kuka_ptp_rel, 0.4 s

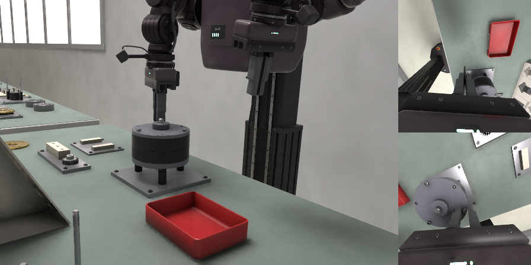R joints 108 8 -109 107 -69 12 -153, 376 26 136, -1 -1 -100, -32 -95 1, 17. L joints 159 76 -145 133 -84 26 40, 333 285 231, -4 -17 -98, 98 -21 -1, 5. Torso joints 777. Base. Camera 855 725 293, -64 -74 -22, -76 65 4

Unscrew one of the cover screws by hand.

R: PTP_REL {A1 -0.16, A2 -0.08, A3 -0.06, A4 0.19, A5 0.06, A6 -0.20, A7 0.23}
L: GRIP(0.0)
